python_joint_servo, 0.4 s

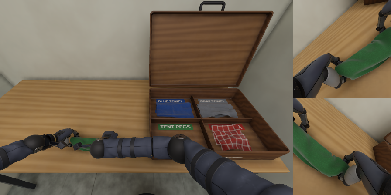R joints 48 -15 -95 70 13 -80 94, 424 216 14, -1 7 -100, 100 3 -1, 15, tips 16 34 122, 23 62 124, 6 65 124, -10 40 58, -21 40 52. L joints 8 77 -46 100 49 -23 32, 436 418 14, -2 -5 -100, -99 14 2, 19, tips 16 -34 122, 23 -67 125, 6 -68 124, -10 -40 58, -22 -41 52. Torso joints 771. Base. Head 0 45. Camera 131 0 685, 71 0 -71, 0 -100 0
right.servo_j([0.834, -0.260, -1.654, 1.214, 0.220, -1.390, 1.649])
right.gripper.move(0.015)
right.move_thumb(0.016, 0.034, 0.122)
right.move_index(0.023, 0.062, 0.124)
right.move_middle(0.006, 0.065, 0.124)
right.move_ring(-0.010, 0.040, 0.058)
right.move_little(-0.021, 0.040, 0.052)
left.servo_j([0.147, 1.338, -0.804, 1.750, 0.851, -0.394, 0.550])
left.gripper.move(0.019)
left.move_thumb(0.016, -0.034, 0.122)
left.move_index(0.023, -0.067, 0.125)
left.move_middle(0.006, -0.068, 0.124)
left.move_ring(-0.010, -0.040, 0.058)
left.move_little(-0.022, -0.041, 0.052)
torso.move(0.771)
base.move(0.000, 0.000, 0.000)
head.move(-0.001, 0.787)

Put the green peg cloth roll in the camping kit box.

right.servo_j([0.834, -0.264, -1.652, 1.208, 0.223, -1.388, 1.647])
right.gripper.move(0.004)
right.move_thumb(0.016, 0.039, 0.121)
right.move_index(0.023, 0.057, 0.124)
right.move_middle(0.006, 0.060, 0.123)
right.move_ring(-0.010, 0.042, 0.056)
right.move_little(-0.021, 0.042, 0.050)
left.servo_j([0.147, 1.336, -0.804, 1.750, 0.850, -0.396, 0.550])
left.gripper.move(0.008)
left.move_thumb(0.016, -0.040, 0.121)
left.move_index(0.023, -0.061, 0.123)
left.move_middle(0.006, -0.064, 0.123)
left.move_ring(-0.011, -0.043, 0.056)
left.move_little(-0.022, -0.042, 0.051)
